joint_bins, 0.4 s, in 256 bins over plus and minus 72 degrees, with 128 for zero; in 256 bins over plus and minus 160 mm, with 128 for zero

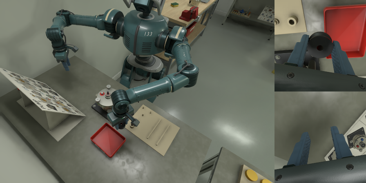R joints 90 73 -79 114 -86 99 97, 395 -340 171, 1 0 -100, 83 56 1, 38. L joints 99 23 -104 70 -78 83 -74, 566 135 130, 0 0 -100, 87 -49 0, 40. Torso joints 409. Base. Camera 834 307 777, -59 -23 -77, -43 90 6

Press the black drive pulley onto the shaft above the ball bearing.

128 128 128 128 128 128 128 87 136 118 137 145 133 136 120 71 128 128 128 128
